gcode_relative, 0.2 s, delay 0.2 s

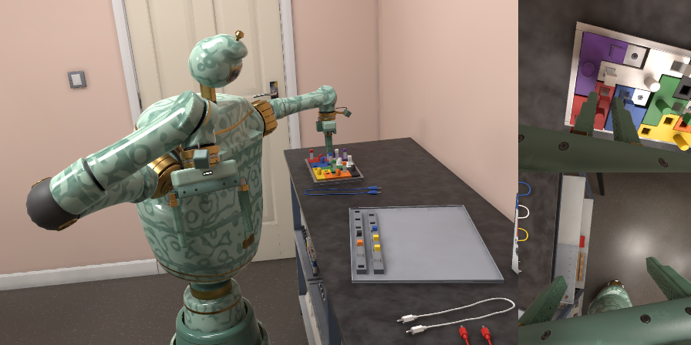R 367 -422 301, 23 -20 -95, -62 -78 1, 110. L 77 761 72, 0 0 -100, 53 -84 0, 21. Base. Camera 887 -1104 702, -49 80 -33, 86 49 -9

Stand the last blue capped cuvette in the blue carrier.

T2 G91 G1 X38.1 Y-34.0 Z4.9 A-0.4 B0.1 C-0.4 S42.3
